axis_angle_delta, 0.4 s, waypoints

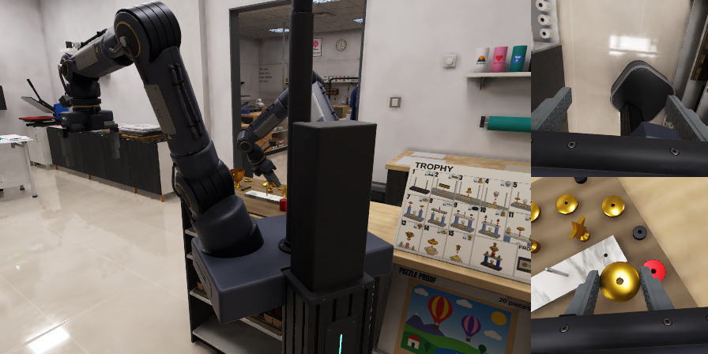R 492 -194 981, 7 -58 -81, -99 -11 -1, 47. L 278 441 1183, 0 0 -100, 50 -86 0, 110. Base. Camera -664 378 1361, 88 -40 -27, -42 -91 0

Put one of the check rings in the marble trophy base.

right position: -10.3 -11.8 3.5; rotation: -0.02 0.01 -1.00 28.8; gripper: 3.7
left position: 0.0 0.0 0.0; rotation: 0.98 -0.22 0.00 0.1
base: 0.0 0.0 0.0
